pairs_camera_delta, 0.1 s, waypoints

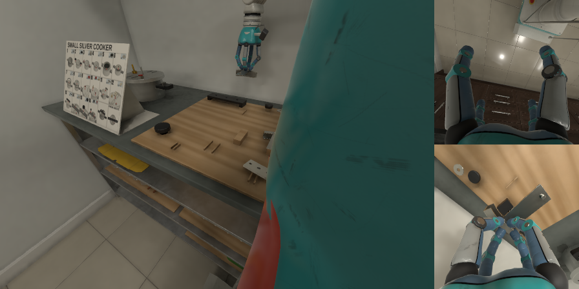R 119 -313 585, 0 79 61, -89 -28 35, 18, tips 0 -15 122, 10 0 123, 0 17 122, -10 0 123. L -344 254 -96, 0 79 61, 87 -31 40, 126, tips 0 73 123, 73 0 123, 0 -73 123, -73 0 123. Base. Head -60 38. Camera 295, 0 -79 -61

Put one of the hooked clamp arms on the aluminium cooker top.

R: position x=-1 y=+0 z=+0 rotation rx=+0.0 ry=+0.0 rz=+0.0 grip=-14 thumb thumb_x=+0 thumb_y=+13 thumb_z=-7 index index_x=-17 index_y=+0 index_z=-10 middle middle_x=+2 middle_y=-18 middle_z=-10 ring ring_x=+20 ring_y=+0 ring_z=-13 | L: position x=-1 y=+0 z=+1 rotation rx=+0.1 ry=+0.0 rz=+0.0 | base forward=+24 left=+0 turn_left=-0.1 | head pan=+0.2 tilt=+0.0
